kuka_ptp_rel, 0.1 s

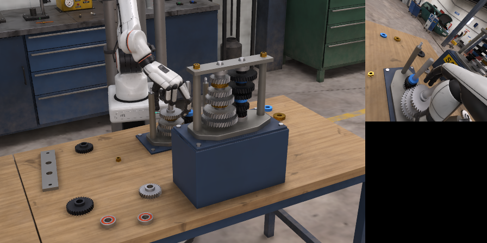R joints -1 -10 131 31 52 -98, 467 130 931, 0 0 -100, 55 83 0, 98, tips 21 7 177, 34 126 178, 9 126 178, -14 57 88, -31 56 81. Torso joints 425. Base. Camera 2159 -73 1676, -90 13 -43, 16 99 -2

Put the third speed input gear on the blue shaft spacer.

PTP_REL {A1 0.00, A2 -0.25, A3 -0.17, A4 -0.39, A5 0.36, A6 0.31}
GRIP(98.2)
SET_ring({ring_x 0.0, ring_y 0.1, ring_z 1.7})
